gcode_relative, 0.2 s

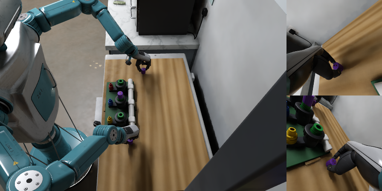R 519 -197 45, 0 0 -100, 86 51 0, 10, tips 15 29 124, 15 64 126, 7 45 63. L 603 235 45, 0 0 -100, -96 -27 0, 10, tips 15 -29 124, 15 -64 125, 6 -45 63. Base. Camera 526 -589 900, 6 60 -80, 100 -6 3

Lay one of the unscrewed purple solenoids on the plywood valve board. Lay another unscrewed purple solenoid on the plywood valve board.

T1 G91 G1 X0.0 Y0.0 Z0.0 A0.0 B0.0 C0.0 S0.0
T1 M100 (thumb) -1.1 -3.1 0.6
T1 M100 (index) 0.0 1.6 0.6
T2 G91 G1 X0.0 Y0.0 Z0.0 A0.0 B0.0 C0.0 S0.0
T2 M100 (thumb) -0.4 1.9 0.8
T2 M100 (index) -0.5 -1.6 0.9
